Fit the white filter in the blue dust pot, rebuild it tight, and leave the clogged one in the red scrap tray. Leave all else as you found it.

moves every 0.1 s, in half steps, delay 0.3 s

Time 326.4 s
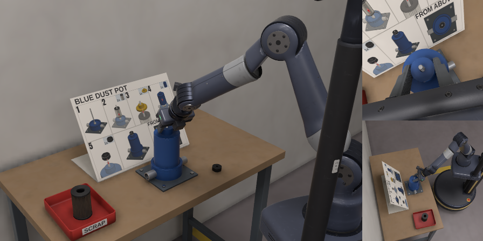C526 R490670578470576558589500546040e564571513

hold
R502500498500500500524
hold
hold
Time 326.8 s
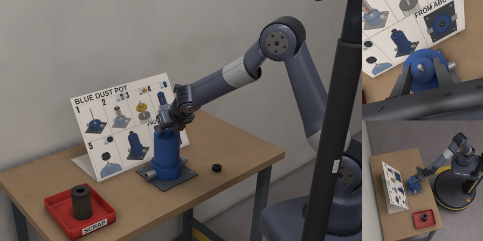C526 R490671578470576558589500546040e564572514

hold
hold
hold
R504496499
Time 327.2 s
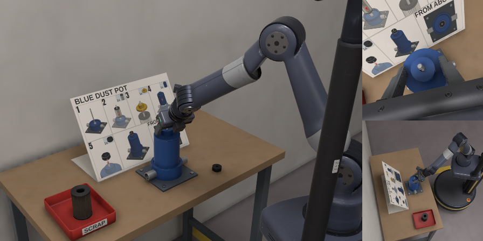C526 R490671578470576558589500546064e563572514

R507482493
R513464486498500500500
R521448483494504497500
R529442485489506494492
R530454491485506493500
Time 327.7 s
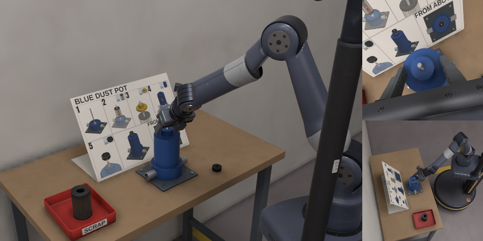C526 R490669577470576558589500546064e565571513

R530472501483508493500
R543502509479512490500
R561528512473514489500
R572552516469516489500
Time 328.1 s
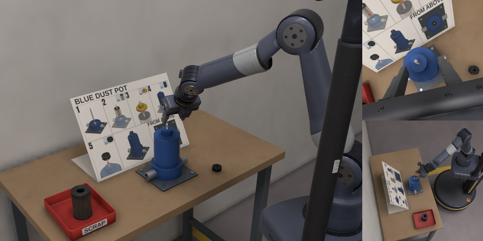C526 R496658575476582552591500542056e572566509

R576568517469516489500
R576580517471516489500
R573580514473514491500
R571580514473514493500
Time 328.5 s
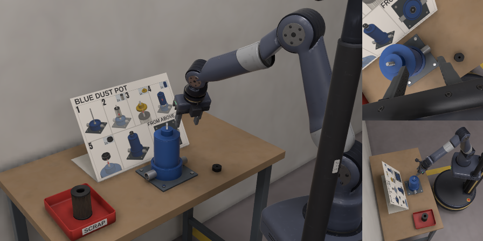C526 R509666578487592536595501532056e574566513

R569578514473514493500
R567576513475512494500
R559566512476510496500
R543548507482508497500
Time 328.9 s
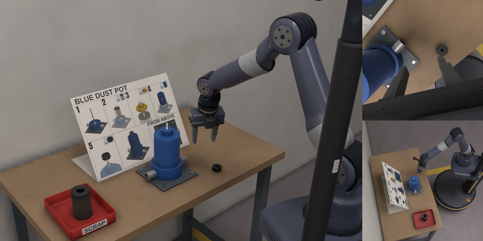C526 R524684581496599516598500521056e572571524

R528530505490506498500
R514514502496504499500
R506502501
hold
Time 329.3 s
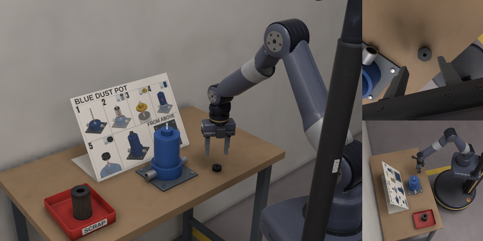C526 R535697583500600501599500514056e571578536

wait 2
R502510498
R502526498
R502540498
R500546500
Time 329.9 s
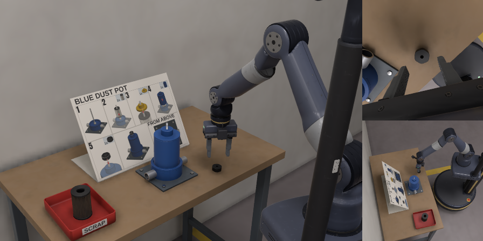C526 R536698584500600500599500513056e571579537

R500544498
R500534500
R502526500
R502520498
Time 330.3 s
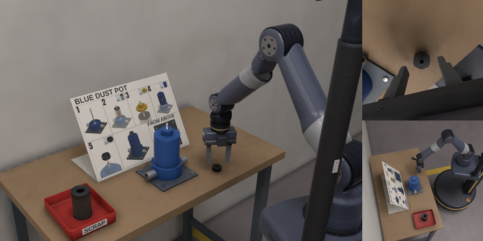C526 R536707584500600500599500513056e569583541

R502510498
hold
hold
R502498498500500500460
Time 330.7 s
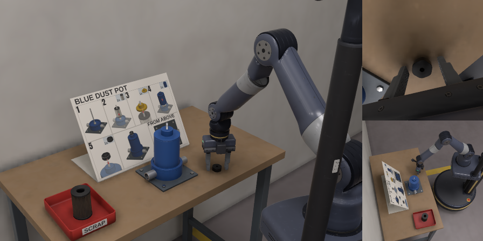C526 R536713584500600500599500513056e567587544

R502498498500500500460
R502498498500500500460
R502498500500500500460
R502498500500500500464
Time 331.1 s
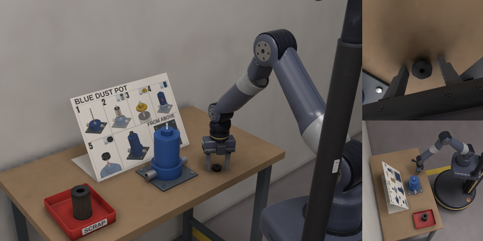C526 R536714584500600500599500513054e566587544

hold
hold
hold
R500480498
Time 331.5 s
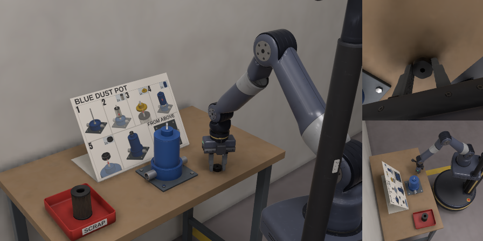C526 R536713584500600500599500513034e566587544

R498460498
R492436499500496500500
R480420497500492500500
R463412494500486500500
R449416489500482500500
R441418490500480500500
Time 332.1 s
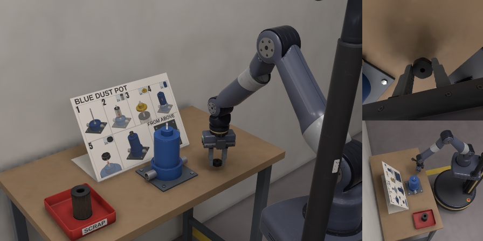C526 R535706584500600500599500514034e568583540

R439418490500480500500
R439418490498480500500
R439418490498480502500
R439420490500478502500
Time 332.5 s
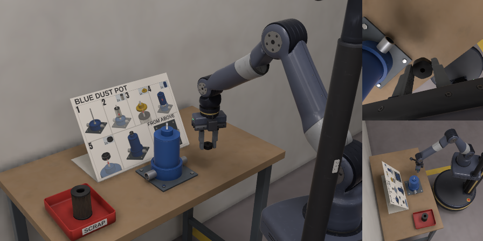C526 R525687582500600500596500526034e569577532

R439420490500478500500
R441420490500480500500
R441422490500480500500
R445436491500480502500
